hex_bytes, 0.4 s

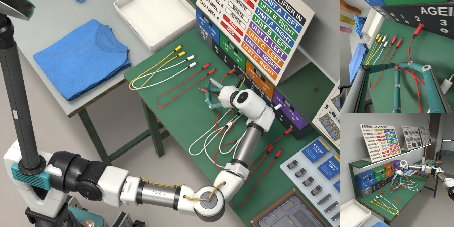R -4 1801 1025, -45 68 58, 41 74 -53, 14, tips 0 -13 199, 12 6 199, -12 7 199. Base. Camera 1829, -8 89 46, 100 9 0

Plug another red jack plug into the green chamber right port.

722840851828882888EA9800800800800800800800800800800800800
